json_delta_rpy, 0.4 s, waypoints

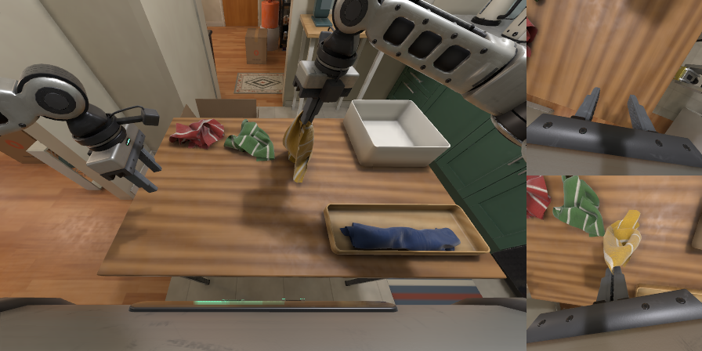R 480 -108 1070, 8 15 -99, 25 -96 -12, 2. L 352 261 999, 0 -15 -99, -98 -19 3, 50. Base. Head 0 54. Camera 113 0 1338, 58 0 -81, 0 -100 0

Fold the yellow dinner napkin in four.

{"right": {"position": {"x": -20.7, "y": 7.1, "z": 42.8}, "rotation": {"roll": 1.9, "pitch": -3.7, "yaw": 10.8}, "grip": 0.00}, "left": {"position": {"x": -0.1, "y": -7.3, "z": 7.0}, "rotation": {"roll": -5.2, "pitch": -0.8, "yaw": -2.3}}}
